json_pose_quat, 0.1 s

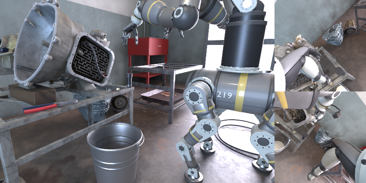R 358 53 748, -2 0 -100, 100 0 -2, 81, tips 13 -10 103, 18 89 104, 3 90 105, -11 90 102, -24 88 86. L 571 160 711, -2 0 -100, -100 0 2, 68, tips 13 0 105, 20 -80 106, 5 -80 105, -8 -34 56, -18 -33 50. Camera -34 955 675, 56 -79 -24, -82 -58 0
{"right": {"position": [0.358, 0.053, 0.748], "rotation": [0.007, -0.707, -0.707, 0.007], "gripper": 0.081, "thumb": [0.013, -0.010, 0.103], "index": [0.018, 0.089, 0.104], "middle": [0.003, 0.090, 0.105], "ring": [-0.011, 0.090, 0.102], "little": [-0.024, 0.088, 0.086]}, "left": {"position": [0.571, 0.160, 0.711], "rotation": [0.006, 0.707, -0.707, -0.007], "gripper": 0.068, "thumb": [0.013, 0.000, 0.105], "index": [0.020, -0.080, 0.106], "middle": [0.005, -0.080, 0.105], "ring": [-0.008, -0.034, 0.056], "little": [-0.018, -0.033, 0.050]}}

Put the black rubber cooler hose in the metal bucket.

{"right": {"position": [0.358, 0.053, 0.723], "rotation": [0.009, -0.707, -0.707, 0.007]}, "left": {"position": [0.570, 0.161, 0.685], "rotation": [0.009, 0.707, -0.707, -0.007], "thumb": [0.013, 0.001, 0.105], "little": [-0.018, -0.032, 0.050]}}
